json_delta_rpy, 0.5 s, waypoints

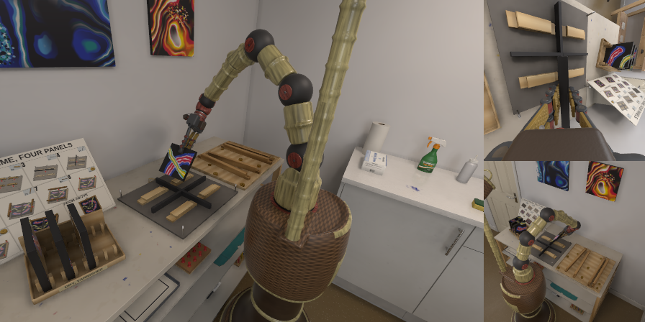R 607 -4 1037, -1 63 -78, 0 78 63, 17. Base. Camera -115 752 1515, 42 -79 -45, -86 -51 10

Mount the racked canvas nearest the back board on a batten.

{"arm": {"position": {"x": 0.3, "y": -1.6, "z": -6.0}, "rotation": {"roll": 0.2, "pitch": 0.2, "yaw": -0.7}, "grip": 0.07}}
